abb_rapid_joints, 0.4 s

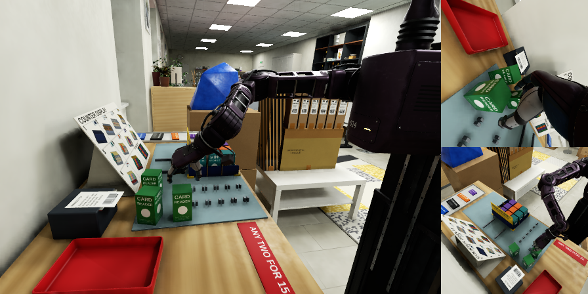R joints 89 10 -109 86 45 -74 65, 576 16 118, 11 -39 -92, 95 30 -1, 43, tips 13 1 105, 12 77 105, 5 37 62, -8 34 56, -18 33 50. Torso joints 758. Base. Camera 462 545 386, 3 -95 -30, -100 -4 4
MoveAbsJ [88.7,10.0,-108.6,86.0,45.3,-74.3,64.6], vmax, fine, tool0;
g_MoveTo 43.3;
Set_thumb [12.8,1.2,104.5];
Set_index [12.5,77.2,105.4];
Set_middle [5.1,36.8,62.3];
Set_ring [-8.4,33.7,55.5];
Set_little [-18.2,32.8,50.1];
Set_torso [757.6];
Set_base [0.0,0.0,0.0];

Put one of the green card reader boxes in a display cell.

MoveAbsJ [92.0,5.1,-112.2,81.9,50.1,-74.1,68.1], vmax, fine, tool0;
g_MoveTo 43.0;
Set_thumb [12.7,1.2,104.6];
Set_index [12.5,77.0,105.4];
Set_middle [5.1,36.9,62.4];
Set_ring [-8.4,33.7,55.6];
Set_little [-18.1,32.9,50.1];
Set_torso [748.4];
Set_base [0.0,-0.1,0.0];
